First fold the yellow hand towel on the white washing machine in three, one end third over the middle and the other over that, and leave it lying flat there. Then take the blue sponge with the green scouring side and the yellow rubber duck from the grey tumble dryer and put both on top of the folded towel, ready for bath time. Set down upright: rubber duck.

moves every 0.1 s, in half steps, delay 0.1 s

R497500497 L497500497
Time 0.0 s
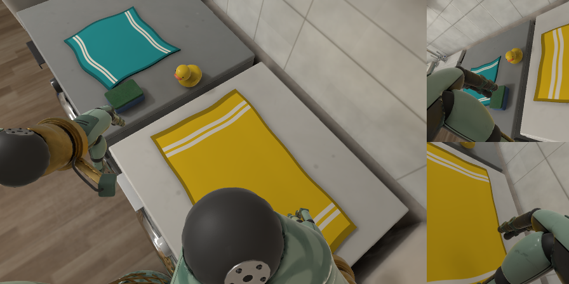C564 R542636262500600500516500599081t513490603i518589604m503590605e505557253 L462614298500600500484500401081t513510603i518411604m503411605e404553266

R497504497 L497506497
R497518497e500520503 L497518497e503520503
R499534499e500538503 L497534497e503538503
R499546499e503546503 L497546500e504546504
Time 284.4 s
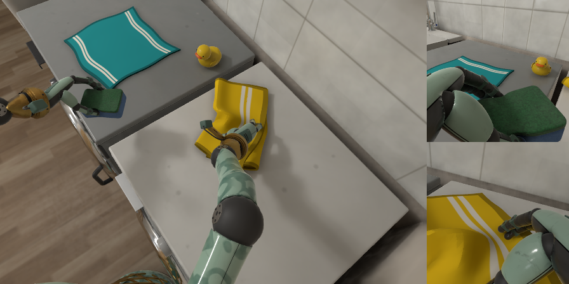C564 R526675342482582554590492542081t513493603i518589604m503590605e514606266 L438648344574567503500504400050t513494604i518432606m504431605e377601278

R516508533519506509500t499501500
R516508533519506506500m500499500
R516506533519504506500t499501500
R516506533517504508500
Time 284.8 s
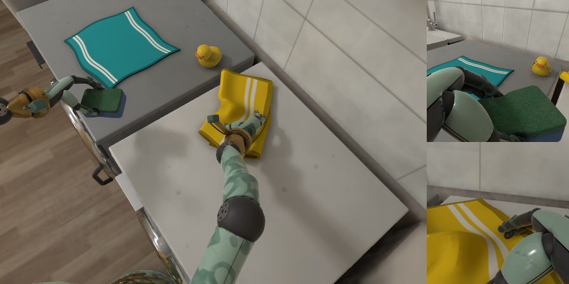C564 R529675351480572566593492537081t514493603i518589604m504590605e517615268 L438648345574567503500504400050t513494604i518432606m504431605e377601278

R516506533516504506500
R514504532517504505500m498500501
R514502532519504506500
R511502524514504505500t498501500
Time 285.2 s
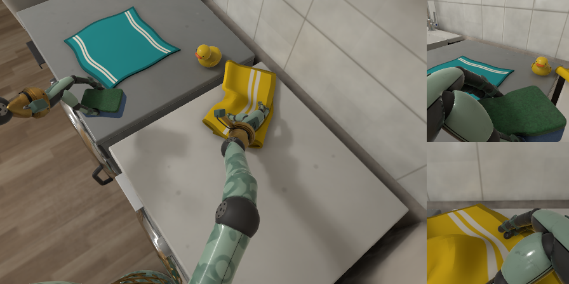C564 R532675359479563575594492533081t514493603i518589604m504590605e515624270 L438648345574567503500504400050t513494604i518432606m504431605e377601278

hold
hold
hold
hold
hold
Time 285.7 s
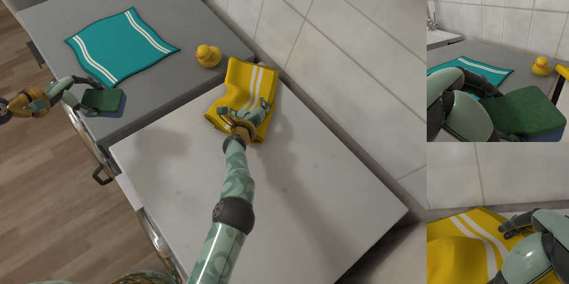C564 R533675361479560577594492532081t513494603i518589604m504590605e515626270 L439648345574567502500504400050t513494604i518432606m504431605e376601278

hold
hold
hold
Rm499500500
hold
hold
Rt498501500
hold
hold
hold
hold
Rm499500499
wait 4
Rm498500501
hold
hold
Rm499499501
R501504496
Rm499499500
hold
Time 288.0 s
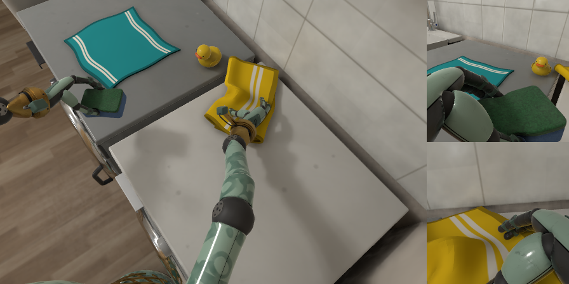C564 R533675361479560577594491532081t513494603i518589604m503589605e515627270 L438648345574567503500504400050t513494604i518432606m504431605e376601278

hold
R499480489m499500500
R495460479501502501500
R490456472501514501500t499499500
R483462468503526500500t501496500m501500500
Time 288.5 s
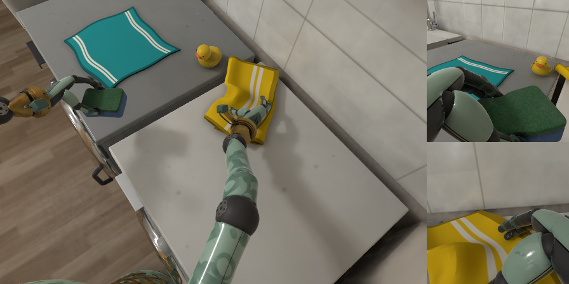C564 R533671360479560577595492531081t512494603i518589604m502589605e516621269 L439648345574567502500504400050t513494604i518432606m504431605e376601277

R479476467501532499500
R477492471500536500500t501496500
R479500475501536501500t501499501
R481502477503536500500t500499500
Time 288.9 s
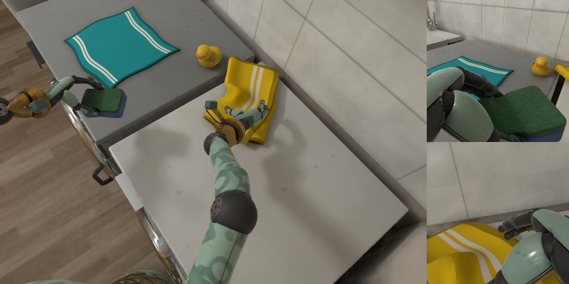C564 R530665354498559581599491509081t512490603i518590604m503589605e512614269 L439648344574567503500504400050t513494604i518432606m504431605e376601277

R483502477501536499500
R483502477501534501500
R481502477501534501500
R481502477503536500500
